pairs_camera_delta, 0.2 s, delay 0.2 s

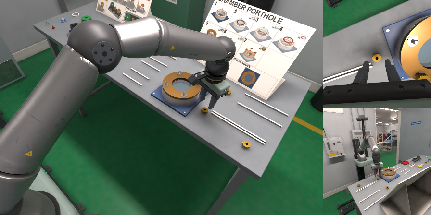R 168 -21 760, -2 65 76, -56 -64 53, 37. Base. Camera 621, 2 -65 -76

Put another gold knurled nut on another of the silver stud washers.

position x=+0 y=+22 z=+25 rotation rx=-0.1 ry=-0.1 rz=+0.1 | base forward=+0 left=+0 turn_left=+0.0
